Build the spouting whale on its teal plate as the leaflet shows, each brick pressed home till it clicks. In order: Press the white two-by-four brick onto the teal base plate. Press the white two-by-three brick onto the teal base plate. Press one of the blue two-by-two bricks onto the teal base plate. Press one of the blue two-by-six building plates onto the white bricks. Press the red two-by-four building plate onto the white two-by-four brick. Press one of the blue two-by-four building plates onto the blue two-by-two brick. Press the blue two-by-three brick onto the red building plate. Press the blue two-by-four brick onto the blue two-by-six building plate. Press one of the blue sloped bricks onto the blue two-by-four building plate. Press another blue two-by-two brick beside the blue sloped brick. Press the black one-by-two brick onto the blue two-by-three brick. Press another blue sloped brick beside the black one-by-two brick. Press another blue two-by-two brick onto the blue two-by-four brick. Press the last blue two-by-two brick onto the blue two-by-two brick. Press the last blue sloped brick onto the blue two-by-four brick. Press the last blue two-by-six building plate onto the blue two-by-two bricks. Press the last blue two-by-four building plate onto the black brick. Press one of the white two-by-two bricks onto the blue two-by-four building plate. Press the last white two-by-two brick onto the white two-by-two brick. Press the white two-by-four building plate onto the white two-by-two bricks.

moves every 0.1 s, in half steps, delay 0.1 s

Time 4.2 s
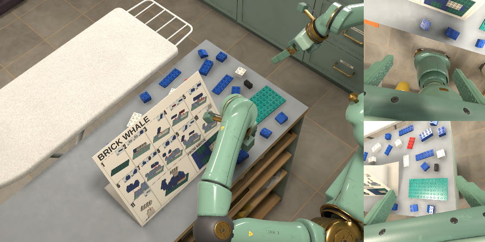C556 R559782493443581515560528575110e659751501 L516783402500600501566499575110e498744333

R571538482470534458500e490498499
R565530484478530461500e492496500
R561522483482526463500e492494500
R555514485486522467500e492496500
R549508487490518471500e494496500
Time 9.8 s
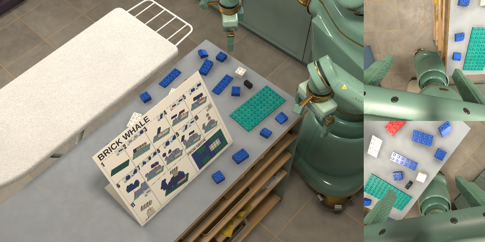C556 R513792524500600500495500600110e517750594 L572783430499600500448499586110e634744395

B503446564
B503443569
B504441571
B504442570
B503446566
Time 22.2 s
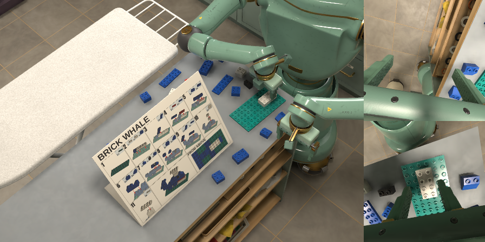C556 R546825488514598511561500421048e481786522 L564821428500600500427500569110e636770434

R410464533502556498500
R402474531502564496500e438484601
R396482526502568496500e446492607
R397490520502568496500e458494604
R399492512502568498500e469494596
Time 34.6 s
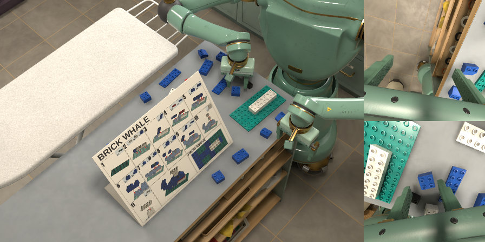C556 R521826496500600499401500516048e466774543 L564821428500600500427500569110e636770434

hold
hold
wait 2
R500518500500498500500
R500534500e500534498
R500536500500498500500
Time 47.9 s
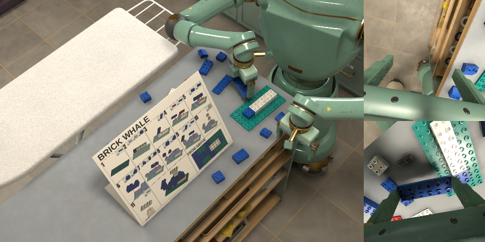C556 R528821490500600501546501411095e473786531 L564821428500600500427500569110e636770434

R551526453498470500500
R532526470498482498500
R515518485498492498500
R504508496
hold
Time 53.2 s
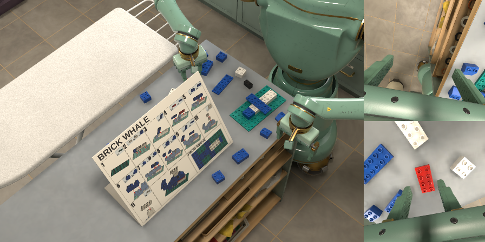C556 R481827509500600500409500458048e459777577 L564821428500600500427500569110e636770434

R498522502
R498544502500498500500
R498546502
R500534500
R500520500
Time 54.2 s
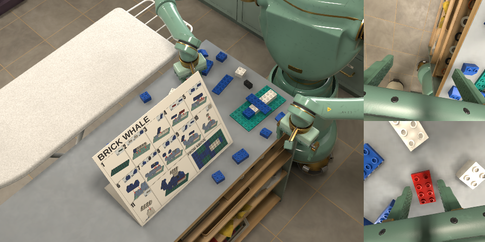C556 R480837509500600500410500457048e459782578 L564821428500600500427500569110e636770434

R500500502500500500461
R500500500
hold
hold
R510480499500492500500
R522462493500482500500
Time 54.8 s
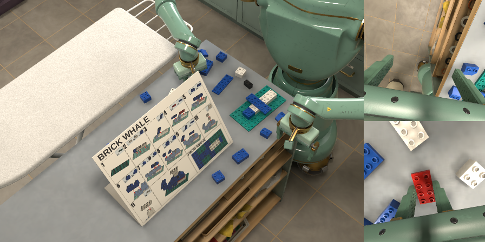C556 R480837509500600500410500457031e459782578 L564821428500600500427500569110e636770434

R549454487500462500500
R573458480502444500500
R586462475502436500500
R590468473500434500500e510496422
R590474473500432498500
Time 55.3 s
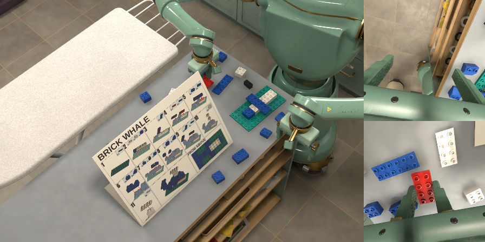C556 R495826504500600500433500426031e459778566 L564821428500600500427500569110e636770434

R588480475500432498500
R586484475500432500500
R590484475500432500500
R590488473498434498500
R588492473498434498500
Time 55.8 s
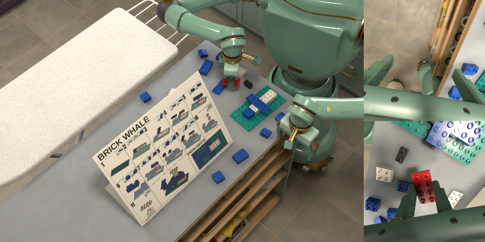C556 R519821497499600501492501400031e466776543 L564821428500600500427500569110e636770434

R588496473500432500500
R588502473500434500500e557524421
R583514477498438498500e558540431
R573524480498444498500e555546445
R547532487498464498500
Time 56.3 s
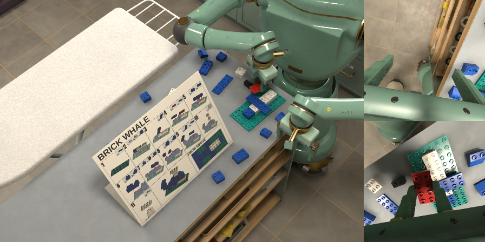C556 R543821489500600501553501415031e481781522 L564821428500600500427500569110e636770434

R520536493500484500500
R504526498
R500512500
hold
hold
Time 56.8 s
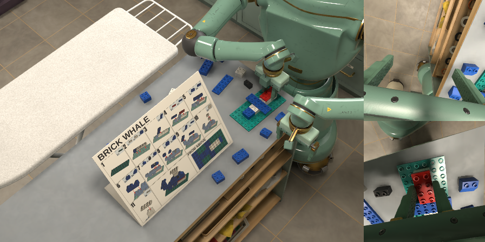C556 R549828487500600501567501426031e486789517 L564821428500600500427500569110e636770434

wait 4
R500500502
hold
hold
R500498502
hold
R498500498498500498500
R496502496498502498500
hold
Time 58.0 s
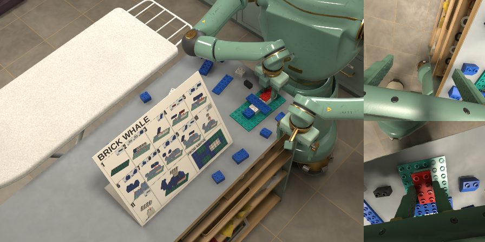C556 R549829487500600500567500425031e486790518 L564821428500600500427500569110e636770434

R500500500
R500504500
R500506500
R500510500
R500512500
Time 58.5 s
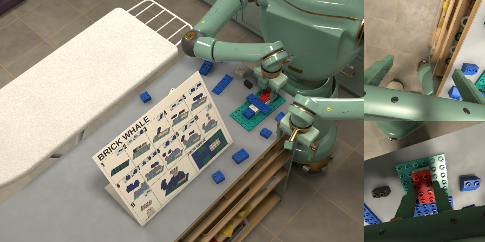C556 R549830487501600500566499425031e486791518 L564821428500600500427500569110e636770434

R500518500
R500522500
hold
hold
R500506502
R500500502
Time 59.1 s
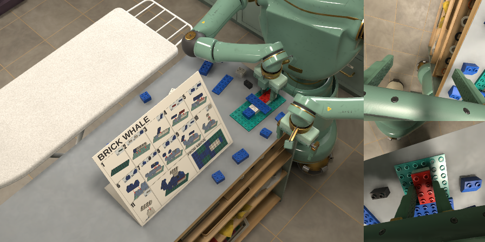C556 R549831487501600499566499425031e486792519 L564821429500600500427500569110e636770434

R500498502
R500498502502500500517
hold
R500498502500500500500
hold
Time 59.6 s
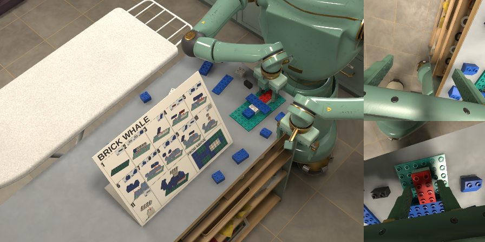C556 R548831487501600500566500425048e486791518 L564821428500600500427500569110e636770434

hold
R502500500
hold
hold
hold
R500476502
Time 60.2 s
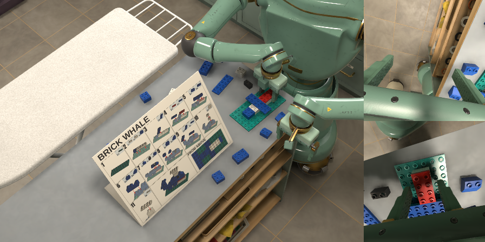C556 R548831487501600500566500425048e486791518 L564821428500600500427500569110e636770434

R496454506500502500500e494462498
R479444521500512500500e477450515
R460446540500526500500e458444538
R439456557500538500500e442446563
R424468564502546500500e433456582
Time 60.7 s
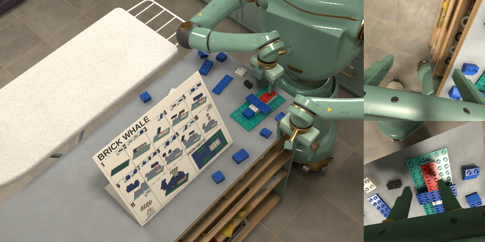C556 R544820491501600499558499419048e481781522 L564821428500600500427500569110e636770434

R414478565502554500500e432466600
R408486561502558500500e440476611
R403490553502560502500e447484617
R399494544502564500500
R396500532502566500500
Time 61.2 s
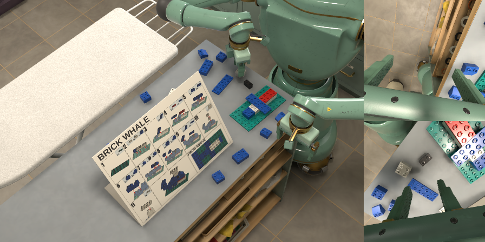C556 R521814507501600499513499401048e464773549 L564821428500600500427500569110e636770434

R395504520502568502500
R395506506502568502500
R396508494502568502500
R395510478500568502500
R398512466500566502500
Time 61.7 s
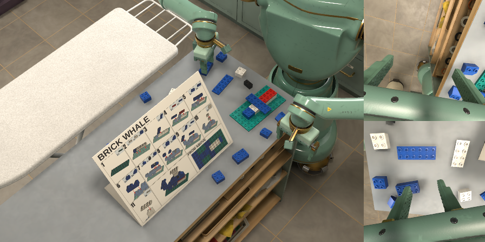C556 R493815511501600500452500412048e459773573 L564821428500600500427500569110e636770434

R400516454500564500500
R405518445500562502500
R414520435500560502500
R418522429500556502500
R426522430500550502500
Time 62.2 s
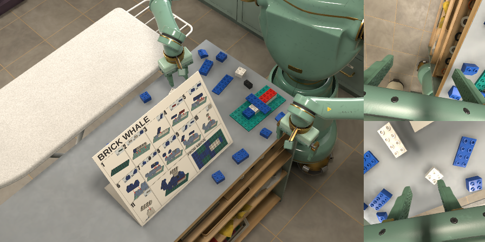C556 R467819498501600500411501455048e459775568 L564821428500600500427500569110e636770434

R438524434500542502500
R453526449498532504500
R470524466498522504500
R485516483
hold
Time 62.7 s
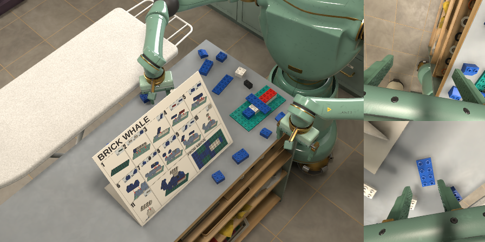C556 R452826483501600500401501488048e462777554 L564821428500600500427500569110e636770434

hold
hold
R500522502
R500546500
R500550500
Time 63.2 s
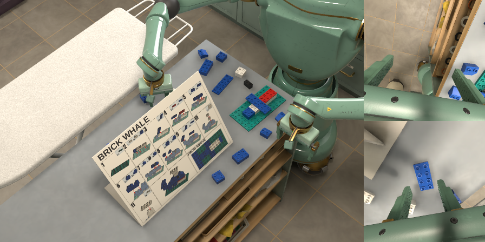C556 R451830482500600500401500489048e462780553 L564821428500600500427500569110e636770434

R500538500
R502520502
R502506502
hold
hold
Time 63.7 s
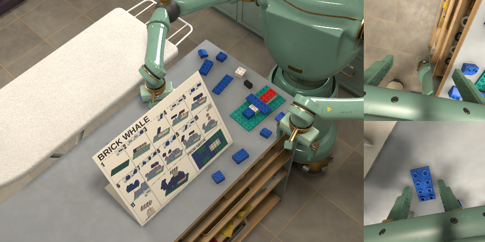C556 R451837482500600500401500489048e462783553 L564821428500600500427500569110e636770434

R500498500500500500460
R500498500500500500460
R500498500500498500460
R502498502500500500490
R502500502500500500490
R500500500500500500490
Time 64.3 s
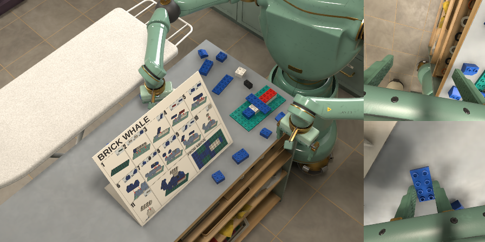C556 R451837482500600500401500488031e462783553 L564821428500600500427500569110e636770434

hold
hold
hold
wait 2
R504478504
R509456511500502500500
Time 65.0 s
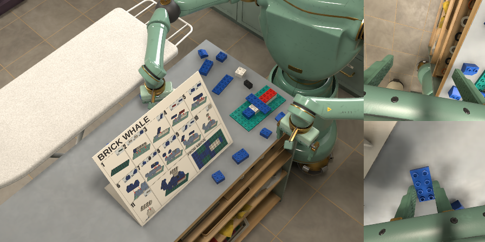C556 R451837482500600500401500488031e462783553 L564821428500600500427500569110e636770434

R528440530500508500500
R549438549500516500500
R567446560502520498500
R578456565502524498500
R585464561502526498500
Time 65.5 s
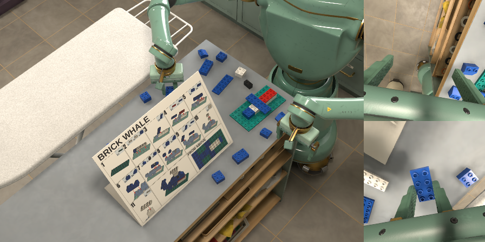C556 R463822492499600499400499501031e460775563 L564821428500600500427500569110e636770434

R591470555502530498500
R598476544502532498500
R604480532502534498500
R605484512502536498500
R609490494502538498500
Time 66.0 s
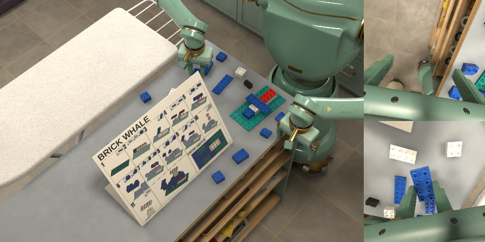C556 R492815503499600499406499533031e460765568 L564821428500600500427500569110e636770434

R604496474502538498500
R599500455500536498500
R590504439498534498500
R582510427498532498500e546486396
R575516418498530500500e550498399
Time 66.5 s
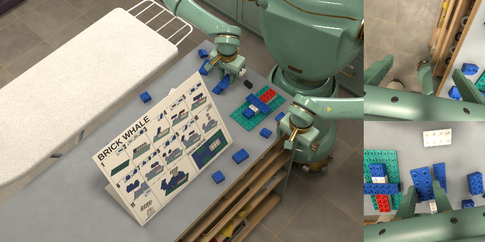C556 R515815492500600500420499560031e467757549 L564821428500600500427500569110e636770434

R569522416498526500500
R557530421498522500500
R546538428498518498500
R529542456496512498500
R511540483
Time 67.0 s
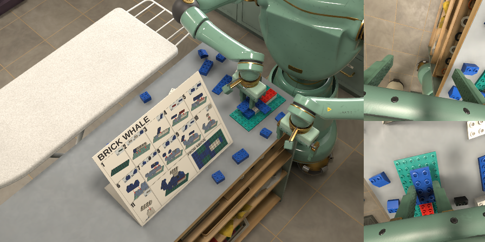C556 R530823472500600501434499575031e481759525 L564821428500600500427500569110e636770434

R504526496
R502512500500500500500
hold
hold
hold
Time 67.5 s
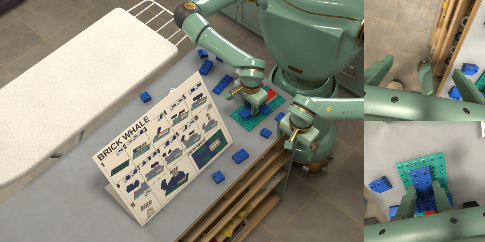C556 R530828471500600500435500576031e482763523 L564821428500600500427500569110e636770434

R502500502
R504500504
R504500506
R504500504
R502502502
R502504502
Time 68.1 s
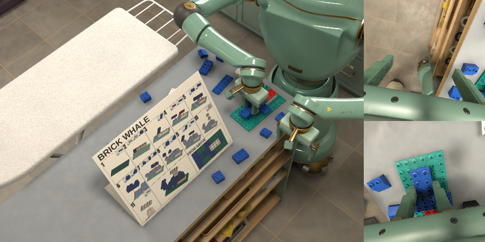C556 R531828472500600500435500576031e482763523 L564821428500600500427500569110e636770434

R502506502
R502506502
R502508502
R500510502
R500512502
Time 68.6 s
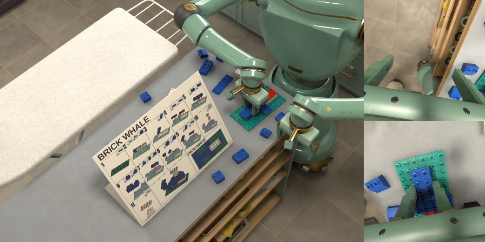C556 R531830472500600500435500576031e482763523 L564821428500600500427500569110e636770434

R500514502
R500516502
hold
hold
R500504502
R500500502
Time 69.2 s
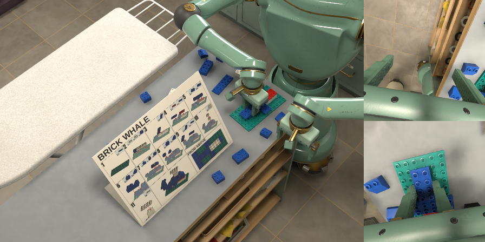C556 R531831472500600500435500576031e482764523 L564821428500600500427500569110e636770434

hold
R500498502500500500517
hold
hold
hold
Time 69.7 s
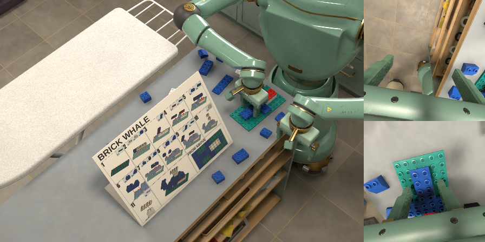C556 R531830472500600500435500576048e481764523 L564821428500600500427500569110e636770434

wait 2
R500476502 L478500501500502500460
R498454506 L450498501500506500460
R485440523502496498500 L422498504500510500460
R471438544504490496500 L402498502498512500478e401514518
R458452566504486494500 L390500502498514500500e388516530
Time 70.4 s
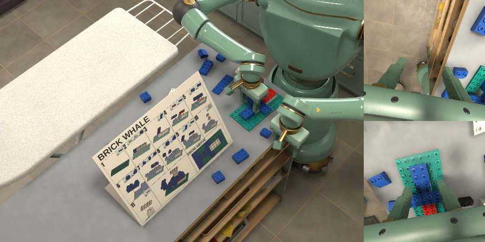C556 R530822474501600500434500575048e480758526 L554821428500600501430500572056e626770435

R447470583506484494500 L390502502498514502500
R441484591508484494500 L394506502498514502500
R441496593508482494500 L406510503498512502500
R441506595508482494500e454526598 L430520502498508502500
R441512593508482496500e463532596 L458524502498506502500
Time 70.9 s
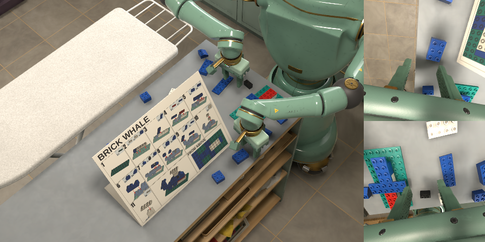C556 R516815495505600505424501565048e467757548 L526822428501600501440500580048e595774447

R441516591508482496500 L480516499
R443522591508484496500
R447530585508484496500 L500500500
R452534575508486496500
R465534556506490498500
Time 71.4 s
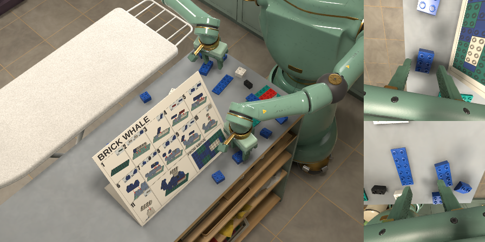C556 R500820519508599512415501552048e460766575 L520826428500600500442500581048e588776452

R478530535504492500500
R491520518
hold
hold
hold
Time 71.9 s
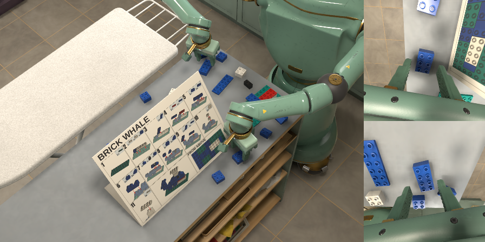C556 R494827528508598515412500547048e460771585 L520826428500600500442500581048e588776452

hold
hold
L498498502
hold
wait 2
L506516502
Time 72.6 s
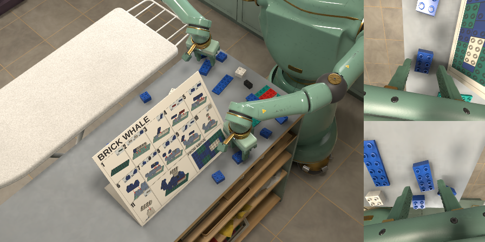C556 R494827528508598515412500547048e460771584 L520826429500600500442500581048e588776452

L508534504500498500500
L506538502
L504530502
L502516502
L502506500
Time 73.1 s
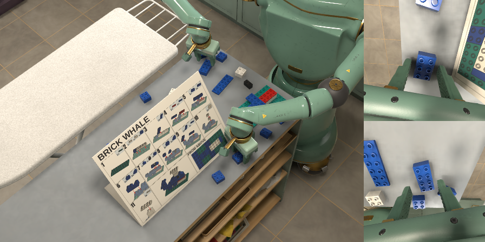C556 R494827528508598515412500547048e460771584 L521834429500600500441500581048e590780451

hold
hold
L500498502500500500460
L500498502500500500460
L500498502500500500469
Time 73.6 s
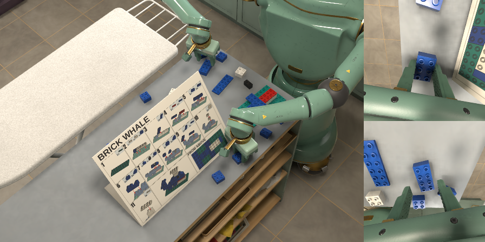C556 R494826528508598515412500547048e460771584 L521834429500600500441500581031e590780451

hold
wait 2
L506484504500508500500
L514470509500518500500
L527466520500536500500
L536470528500552500500
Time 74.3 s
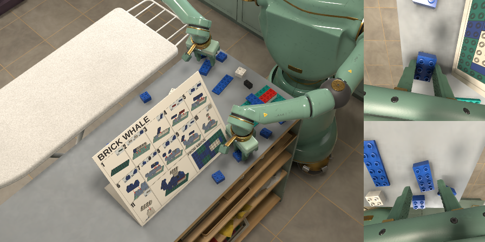C556 R494827528508598515412500547048e460771584 L522831430500600500446500584030e592779449

L540474532502560500500
L540480534502564498500
L538484536502566498500
L536484538502566498500
L534486538500564498500
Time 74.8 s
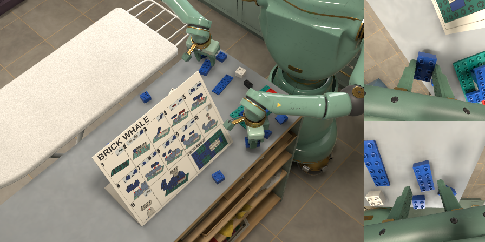C556 R494827528508598515412500547048e460771584 L532825439499600499499500600030e604778441

L532488540500564498500
L532490542502566498500
L530490542502566498500
L528492544502566498500
L524492543500566498500
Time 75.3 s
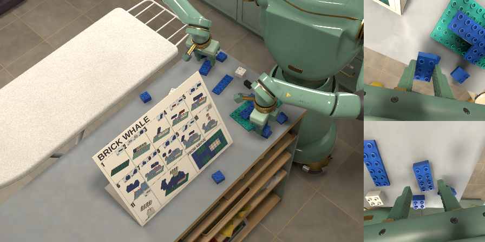C556 R495827528508598515412500547048e460771584 L540822449500600499557501582030e611780438

L522492543500566500500
L521492545502564500500e502516500
L519494545502564498500e498518502
L517496547500564498500e494516504
L513496547500564500500e492514504
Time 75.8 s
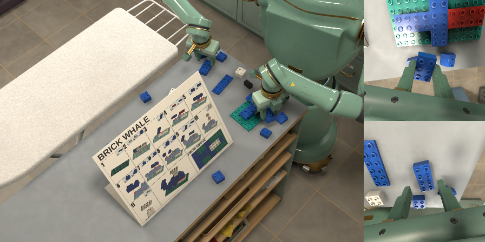C556 R495826528508598515412500547048e460771584 L546820461500600500594500534030e612784438

L513496549500564500500
L511496551500564500500e488500505
L511498553500564500500e486498505
L509500551502564500500e484496507
L505502550502564500500
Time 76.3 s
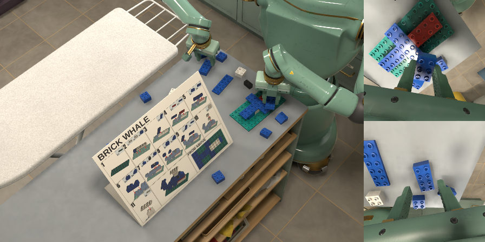C556 R495826528508598515412500547048e460771584 L549819474499600499597501474030e609785439

L503504548500560500500e477502511
L503508546500554500500e477502511
L502512536500542500500
L501516524502528500500
L501512514502514500500
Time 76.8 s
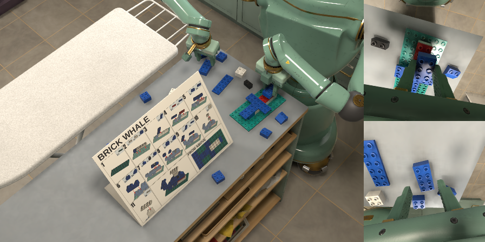C556 R494827528508598515412500547048e460771584 L550821486499600500570500429030e604786442

L502506506500504500500
hold
L500500500
hold
hold
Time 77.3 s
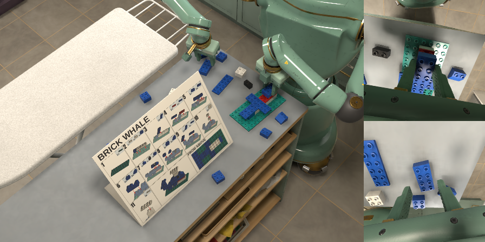C556 R495826528508598515412500547048e460771584 L550823488499600500566501425030e603789443

L502502502
L502504502500498500500
L502506502
L502506502
L502504502
